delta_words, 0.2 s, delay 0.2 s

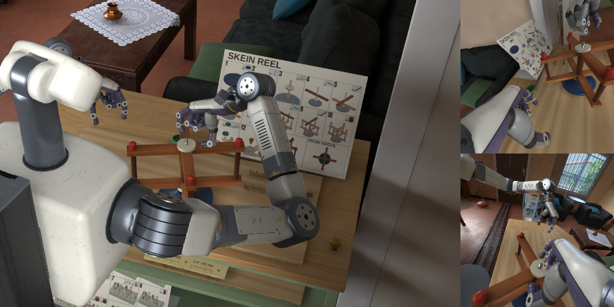R -41 972 1222, -29 92 -25, -76 -7 65, 36, tips 15 12 111, 15 82 113, 6 44 75, -10 40 66, -21 40 59. L -273 1040 1389, 12 94 -31, -90 -2 -43, 41, tips 15 -8 125, 15 -86 126, 7 -44 73, -10 -40 65, -21 -39 59. Base. Camera 1928, 4 64 77, 100 -6 0

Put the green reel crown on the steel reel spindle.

R right 81 up 21 near 62 tipaway 9 cw 14 tipleft 3 open 1t500500500i500500500m500500500r500500500l500500500 L right 82 down 43 away 45 tipaway 2 cw 5 tipleft 3 open 5t500504500i500497500m499500501r500500502l501500501 B500500500
